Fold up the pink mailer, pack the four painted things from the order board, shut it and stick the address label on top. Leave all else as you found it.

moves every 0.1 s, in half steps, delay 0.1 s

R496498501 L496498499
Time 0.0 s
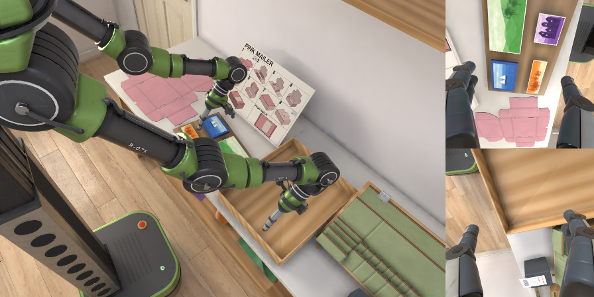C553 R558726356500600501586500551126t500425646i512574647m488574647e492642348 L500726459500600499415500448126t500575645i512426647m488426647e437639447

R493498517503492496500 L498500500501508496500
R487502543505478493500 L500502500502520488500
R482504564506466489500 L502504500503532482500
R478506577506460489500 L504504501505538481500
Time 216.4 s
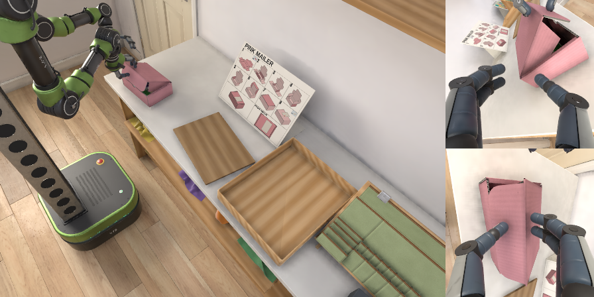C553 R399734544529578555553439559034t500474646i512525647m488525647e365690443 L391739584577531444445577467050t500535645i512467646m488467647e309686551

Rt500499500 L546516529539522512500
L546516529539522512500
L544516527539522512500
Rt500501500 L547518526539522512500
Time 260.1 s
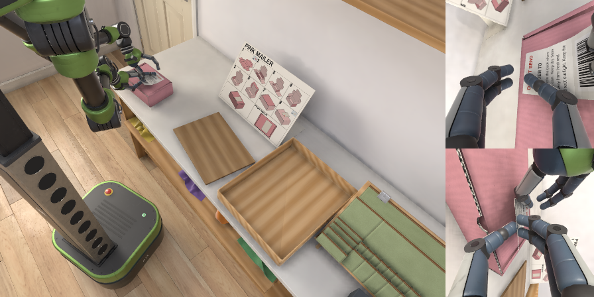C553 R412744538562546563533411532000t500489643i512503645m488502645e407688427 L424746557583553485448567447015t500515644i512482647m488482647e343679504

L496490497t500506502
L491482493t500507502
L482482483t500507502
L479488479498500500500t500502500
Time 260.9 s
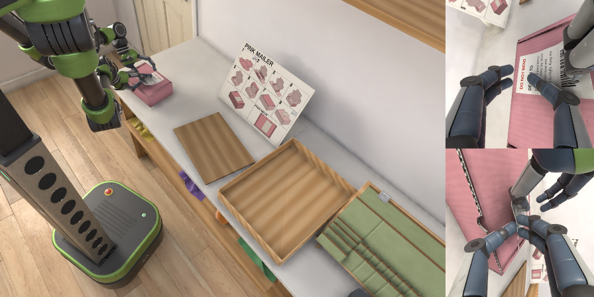C553 R412744538562546563533411532000t500489643i512503645m488502645e407688427 L420745554583553485448566445021t500520646i512482647m488482647e339682500

L497518493
L499516496
Lt500505501
Rm500494497 Lt500507501
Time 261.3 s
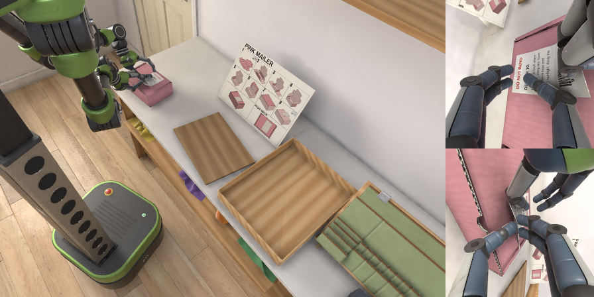C553 R412744538562546563533411532000t500489644i512503645m488502645e407688427 L420747553583553485448565444014t500514644i512482647m488482647e339682500

Lt500509502
Lt500510502
Lt500511503
Lt500512503
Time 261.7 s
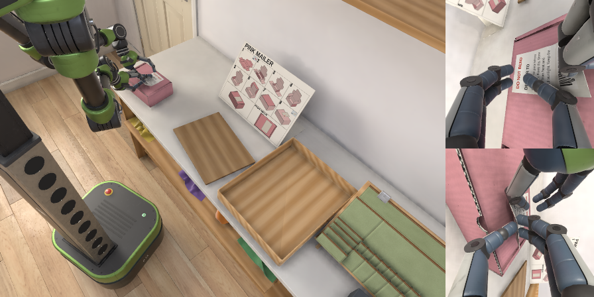C553 R412744538562546563533411532000t500489644i512503645m488502645e407688427 L420747554583554485448565444014t500514644i512482647m488482647e340681500

Lt500513503
Rt500505498i500496498m500496498
Rt500502499i500499499m500499499 Lt500514504
Rt500499500i500501500m500501500 Lt500515504
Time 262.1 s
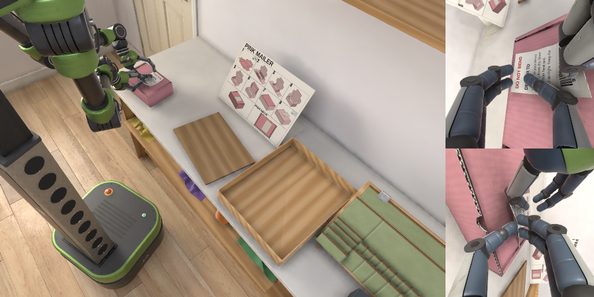C553 R412744538562546563533411532000t500488644i512503645m488502645e407688427 L420747554583554485448565444015t500515644i512482647m488482647e340681500

Rt500498500i500502500m500502500 Lt500516504
Rt500497500i500504500m500504500 Lt500516504
Rt500496500i500505500m500505500 Lt500517504
Rt500490501i500513501m500514501 Lt500518504
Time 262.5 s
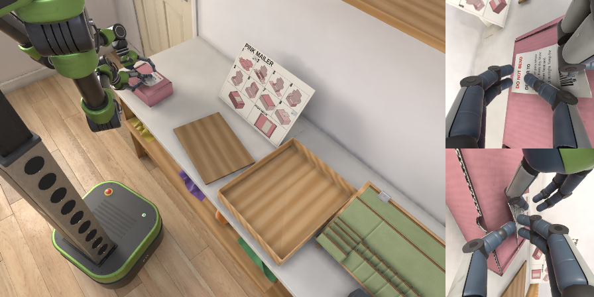C553 R412744538562546563533411532002t500486644i512505645m488504645e407688427 L420747554583553485449565444016t500515644i512482647m488482647e339681500

Rt500489501i500512501 Lt500519504
Rt500488501i500510501m500510501
Rt500488502i500505501m500505501 Lt500520504
Rt500488502 Lt500520504
